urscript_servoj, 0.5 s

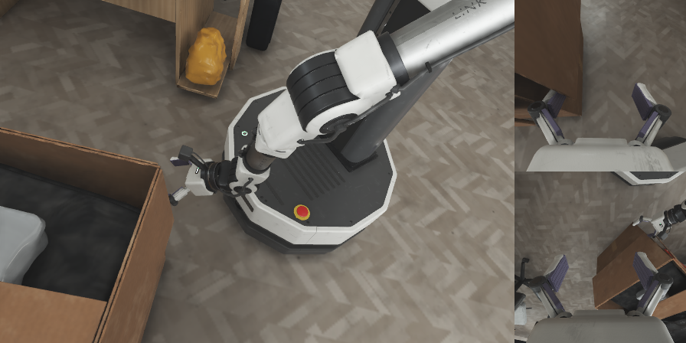R joints 133 7 136 51 6 -56, 382 -269 734, 0 0 -100, 0 100 0, 96. L joints 50 -17 48 -26 48 169, 482 -63 352, 58 -59 -56, -72 -70 -1, 96. Torso joints 525. Camera 659 332 1111, -43 -34 -83, -82 54 20
servoj([2.3135, 0.1193, 2.3743, 0.8913, 0.1034, -0.9773]) # right
rq_move(0) # right
servoj([0.8646, -0.3041, 0.8350, -0.4516, 0.8338, 2.9450]) # left
rq_move(0) # left
set_torso([0.525])

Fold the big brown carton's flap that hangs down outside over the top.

servoj([2.3137, 0.1194, 2.3747, 0.8902, 0.1036, -0.9763]) # right
servoj([1.0130, -0.3264, 1.1674, -0.6794, 1.1688, 2.8466]) # left
